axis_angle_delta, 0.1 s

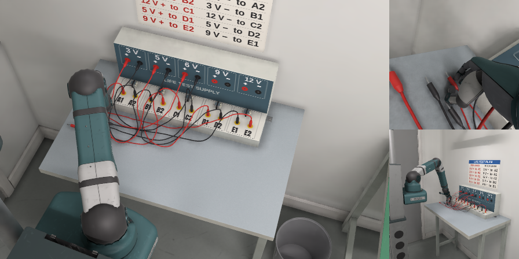R 577 337 -2, -4 8 -100, 91 42 0, 10, tips 17 29 106, 18 65 107, 6 43 74. Base. Camera -316 -374 1517, 52 20 -83, 36 -93 0

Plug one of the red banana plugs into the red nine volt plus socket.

position: 0.1 0.0 -0.5; rotation: -0.01 -0.82 -0.57 0.2; gripper: 0.3; thumb: 0.0 0.5 0.0; index: 0.0 -0.4 0.0; middle: 0.0 0.0 -0.1
base: 0.0 0.0 0.0
